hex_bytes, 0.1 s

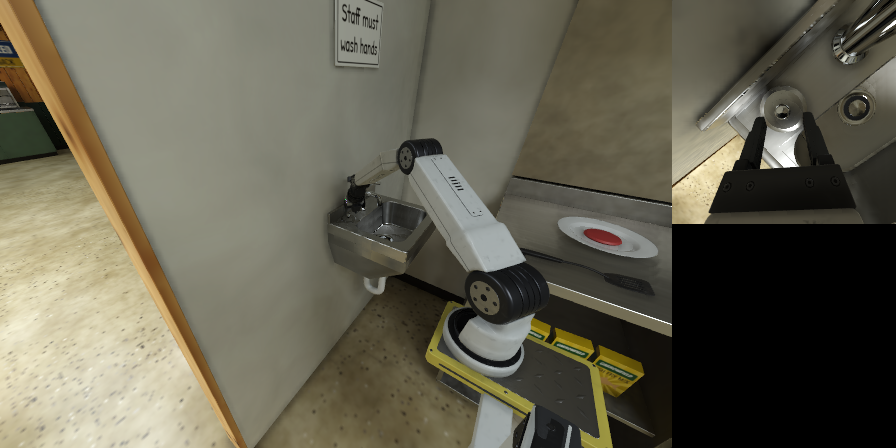R 61 493 924, -15 89 43, 95 0 32, 42. Camera 660, 0 51 86, 100 0 0

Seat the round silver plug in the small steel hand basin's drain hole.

8057FD8478008008007FF
